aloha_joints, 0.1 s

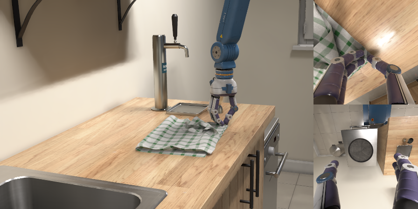R joints 164 1 84 -1 -79 -90, 532 -233 1334, 0 0 -100, 0 100 0, 126, tips 0 -75 146, 12 74 147, -12 74 147. L joints 129 22 114 -53 -18 77, 469 313 931, 2 2 -100, -72 -69 -3, 5, tips 0 11 145, 12 -12 146, -12 -9 147. Torso joints 838. Camera 76 1709 1340, 40 -88 -23, -91 -41 -4
[2.256, 0.383, 1.982, -0.917, -0.308, 1.347, 0.04, 0.000, 0.011, 0.145, 0.012, -0.012, 0.146, -0.012, -0.009, 0.147, 2.871, 0.022, 1.472, -0.021, -1.382, -1.576, 1.00, 0.000, -0.075, 0.146, 0.012, 0.074, 0.147, -0.012, 0.074, 0.147, 0.838]

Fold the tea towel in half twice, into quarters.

[2.255, 0.391, 1.974, -0.915, -0.315, 1.337, 0.00, 0.000, 0.006, 0.145, 0.012, -0.007, 0.146, -0.012, -0.003, 0.147, 2.871, 0.021, 1.472, -0.021, -1.382, -1.576, 1.00, 0.000, -0.075, 0.146, 0.012, 0.074, 0.147, -0.012, 0.074, 0.147, 0.838]
